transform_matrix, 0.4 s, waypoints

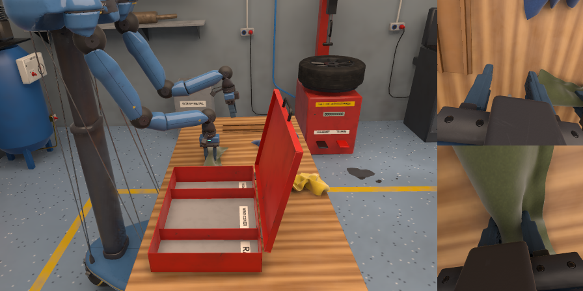R 466 19 21, 0 0 -100, 100 2 0, 33. L 578 258 163, 17 -1 -99, -5 -100 0, 50. Base. Camera 638 -1436 834, -8 89 -45, 100 7 -4
right matrix: -0.017 1.000 0.002 0.466 1.000 0.017 0.000 0.019 0.000 0.002 -1.000 0.021; gripper: 0.033
left matrix: 0.985 -0.050 0.168 0.578 -0.049 -0.999 -0.008 0.258 0.168 -0.001 -0.986 0.163; gripper: 0.050
base: 0.000 0.000 0.000

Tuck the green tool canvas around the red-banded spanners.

right matrix: -0.017 1.000 0.002 0.467 1.000 0.017 0.000 0.019 -0.001 0.002 -1.000 0.018; gripper: 0.048
left matrix: 0.985 -0.050 0.167 0.578 -0.049 -0.999 -0.008 0.258 0.167 -0.001 -0.986 0.163
